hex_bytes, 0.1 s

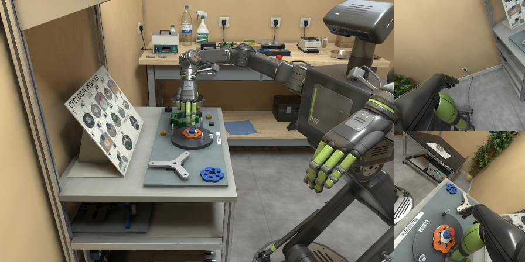R -15 501 1084, 0 100 1, -4 1 -100, 96, tips 15 -11 123, 22 104 125, 6 100 126, -10 40 66, -21 39 60. L 277 356 508, 0 100 0, 94 -1 34, 96, tips 15 12 123, 21 -106 124, 4 -106 125, -13 -107 122, -28 -104 102. Base. Camera 618, 0 46 89, 100 -1 0

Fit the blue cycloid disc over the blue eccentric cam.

800800800800800800000800800800800800800800800800800800800800800800800800800800800800000800800800800800800800800800800800800800800800800800800
